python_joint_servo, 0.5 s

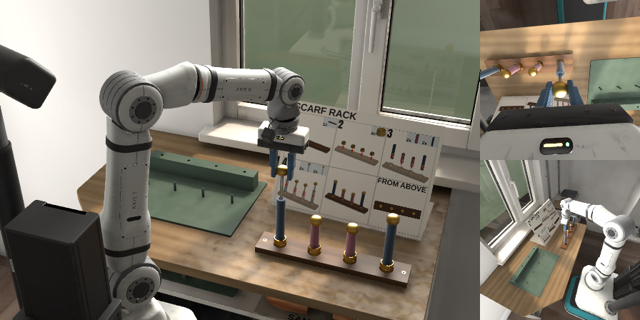R joints 35 2 104 0 74 -34, 399 -238 231, 0 0 -100, 1 100 0, 29. Torso joints 331. Base. Camera -860 -609 1038, 81 31 -51, 35 -94 -1
arm.servo_j([0.612, 0.029, 1.820, -0.001, 1.297, -0.599])
arm.gripper.move(0.029)
torso.move(0.331)
base.move(0.000, 0.000, 0.000)

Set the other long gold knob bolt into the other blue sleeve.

arm.servo_j([0.613, 0.035, 1.848, -0.001, 1.263, -0.600])
arm.gripper.move(0.000)
